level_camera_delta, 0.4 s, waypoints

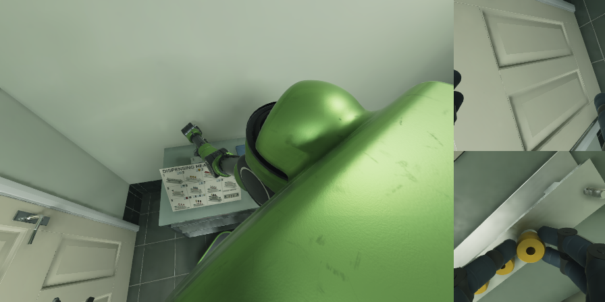R -156 877 573, -3 100 0, -93 -3 37, 20, tips 0 -20 145, 12 17 147, -12 18 146. L -570 809 -163, -65 71 28, 65 71 -27, 126, tips 0 75 145, 12 -74 147, -12 -74 147. Base. Head -52 55. Camera 960, 0 82 57, 100 0 0

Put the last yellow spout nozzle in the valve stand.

R500508500500500500485t500512496i500489496m500491497 L500500500 B500500500 E500500
